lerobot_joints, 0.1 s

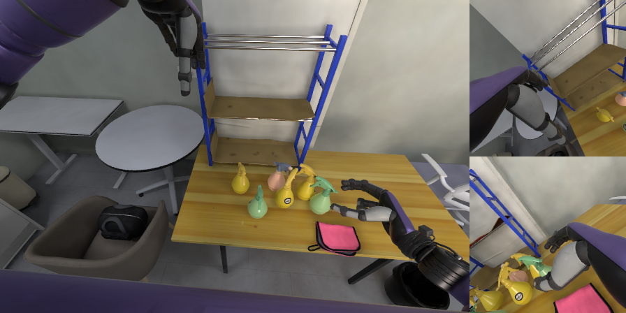R joints -27 53 -6 122 -17 -13 138, 619 -403 909, 52 77 -37, 83 -56 0, 107, tips 27 14 218, 41 148 220, 11 147 219, -17 70 116, -37 68 104. L joints 92 33 -60 109 64 -107 64, 741 189 1345, 0 0 -100, -100 0 0, 168, tips 26 18 216, 37 -182 218, 7 -183 219, -22 -184 213, -49 -181 180. Torso joints 555. Camera 122 6 1596, 71 6 -70, 8 -100 0
{"right_j1.pos": -27.0, "right_j2.pos": 53.0, "right_j3.pos": -5.6, "right_j4.pos": 121.7, "right_j5.pos": -17.2, "right_j6.pos": -12.7, "right_j7.pos": 138.2, "right_grip.pos": 64, "right_thumb_x.pos": 26.6, "right_thumb_y.pos": 14.3, "right_thumb_z.pos": 218.1, "right_index_x.pos": 41.1, "right_index_y.pos": 148.0, "right_index_z.pos": 219.6, "right_middle_x.pos": 10.8, "right_middle_y.pos": 147.5, "right_middle_z.pos": 219.3, "right_ring_x.pos": -17.3, "right_ring_y.pos": 70.4, "right_ring_z.pos": 115.6, "right_little_x.pos": -37.0, "right_little_y.pos": 68.3, "right_little_z.pos": 104.0, "left_j1.pos": 92.5, "left_j2.pos": 33.2, "left_j3.pos": -59.6, "left_j4.pos": 109.2, "left_j5.pos": 63.5, "left_j6.pos": -106.5, "left_j7.pos": 63.9, "left_grip.pos": 100, "left_thumb_x.pos": 26.3, "left_thumb_y.pos": 18.5, "left_thumb_z.pos": 216.2, "left_index_x.pos": 36.9, "left_index_y.pos": -182.3, "left_index_z.pos": 218.3, "left_middle_x.pos": 7.0, "left_middle_y.pos": -182.9, "left_middle_z.pos": 219.3, "left_ring_x.pos": -21.9, "left_ring_y.pos": -183.9, "left_ring_z.pos": 212.8, "left_little_x.pos": -49.1, "left_little_y.pos": -180.7, "left_little_z.pos": 180.0, "t1.pos": 555.4}

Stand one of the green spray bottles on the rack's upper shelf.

{"right_j1.pos": -23.2, "right_j2.pos": 51.7, "right_j3.pos": -9.6, "right_j4.pos": 120.8, "right_j5.pos": -17.3, "right_j6.pos": -14.9, "right_j7.pos": 136.6, "right_grip.pos": 54, "right_thumb_x.pos": 26.6, "right_thumb_y.pos": 23.8, "right_thumb_z.pos": 218.0, "right_index_x.pos": 41.1, "right_index_y.pos": 137.1, "right_index_z.pos": 219.5, "right_middle_x.pos": 10.8, "right_middle_y.pos": 139.7, "right_middle_z.pos": 219.3, "right_ring_x.pos": -17.6, "right_ring_y.pos": 70.3, "right_ring_z.pos": 115.9, "right_little_x.pos": -37.3, "right_little_y.pos": 68.4, "right_little_z.pos": 104.1, "left_j1.pos": 92.5, "left_j2.pos": 33.2, "left_j3.pos": -59.6, "left_j4.pos": 109.1, "left_j5.pos": 63.6, "left_j6.pos": -106.6, "left_j7.pos": 63.8, "left_grip.pos": 100, "left_thumb_x.pos": 26.3, "left_thumb_y.pos": 18.5, "left_thumb_z.pos": 216.2, "left_index_x.pos": 36.9, "left_index_y.pos": -182.3, "left_index_z.pos": 218.3, "left_middle_x.pos": 7.0, "left_middle_y.pos": -182.9, "left_middle_z.pos": 219.3, "left_ring_x.pos": -21.9, "left_ring_y.pos": -183.9, "left_ring_z.pos": 212.8, "left_little_x.pos": -49.1, "left_little_y.pos": -180.7, "left_little_z.pos": 180.0, "t1.pos": 555.4}
